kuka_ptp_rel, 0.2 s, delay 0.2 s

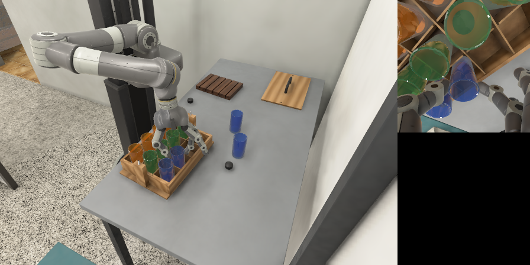R joints 93 80 91 122 -118 92 -50, 500 -245 101, 21 -7 -97, 59 80 7, 43, tips 0 -34 175, 30 95 176, 0 32 177, -30 94 176. Torso joints 780. Base. Camera 968 -676 741, -49 57 -66, 76 65 0

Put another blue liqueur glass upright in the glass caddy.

GRIP(46.7)
SET_thumb({thumb_x 0.0, thumb_y -8.2, thumb_z 1.1})
SET_middle({middle_x 0.0, middle_y 11.7, middle_z 2.1})
